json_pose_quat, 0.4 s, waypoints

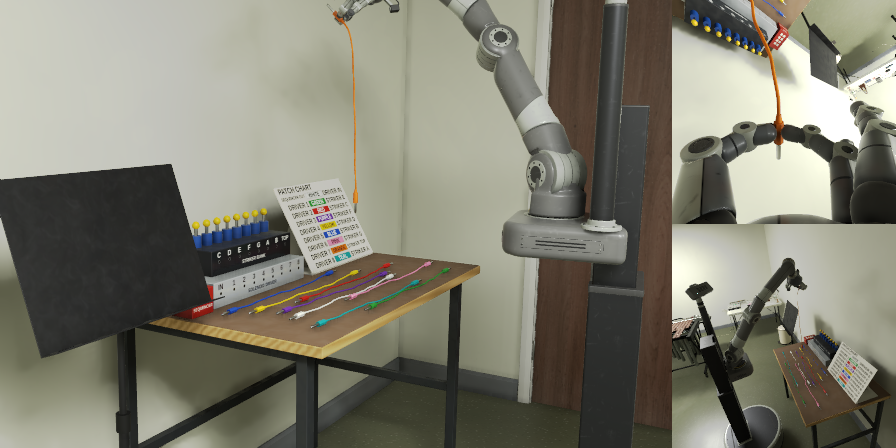R 665 -43 774, 50 55 -66, -50 81 30, 4, tips 0 -21 157, 30 95 176, 0 7 160, -30 95 176. Base. Camera -127 1986 545, 36 -92 -16, -93 -37 1
{"arm": {"position": [0.665, -0.043, 0.774], "rotation": [0.333, -0.193, 0.892, 0.239], "gripper": 0.004, "thumb": [0.000, -0.021, 0.157], "index": [0.030, 0.095, 0.176], "middle": [0.000, 0.007, 0.160], "ring": [-0.030, 0.095, 0.176]}, "base": [0.000, 0.000, 0.000]}

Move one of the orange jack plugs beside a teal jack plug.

{"arm": {"position": [0.660, -0.048, 0.757], "rotation": [0.332, -0.192, 0.892, 0.239], "gripper": 0.000, "thumb": [0.000, -0.004, 0.144], "index": [0.030, 0.096, 0.176], "middle": [0.000, -0.017, 0.145], "ring": [-0.030, 0.096, 0.176]}, "base": [-0.001, 0.000, -0.001]}
